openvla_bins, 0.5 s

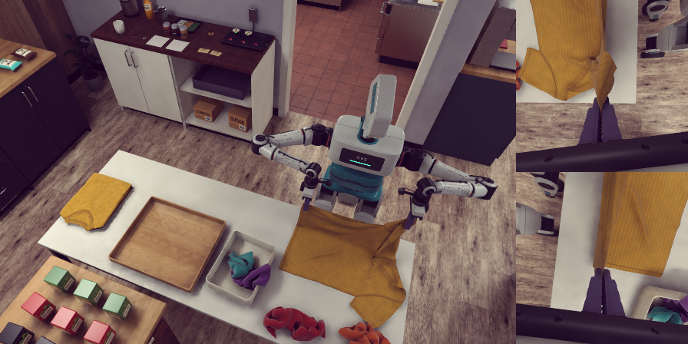R 247 185 1839, -4 74 67, -31 63 -72, 3. L 700 253 1673, -3 74 67, 28 -64 72, 3. Base. Camera 1721, -1 -64 -77

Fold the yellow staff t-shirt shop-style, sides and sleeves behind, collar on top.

131 127 149 138 132 126 0 131 126 147 139 131 127 0 128 128 128
